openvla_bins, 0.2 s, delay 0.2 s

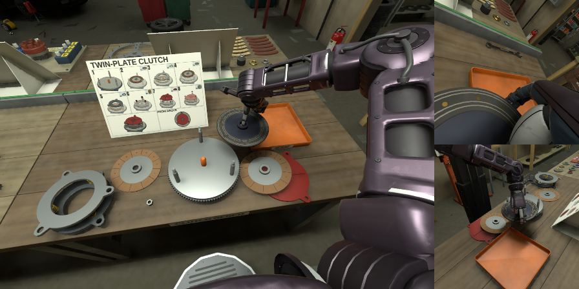R 118 -102 639, -5 64 77, 56 -62 55, 75, tips 13 -4 105, 20 84 106, 5 85 105, -8 36 47, -18 35 43. Base. Head -13 52. Camera 1433, 0 -61 -79

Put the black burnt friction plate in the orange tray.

143 120 137 128 129 127 191 128 128 128 128 128 128 128 128 128 128 128 128 128 128 128 128 128 128 128 128
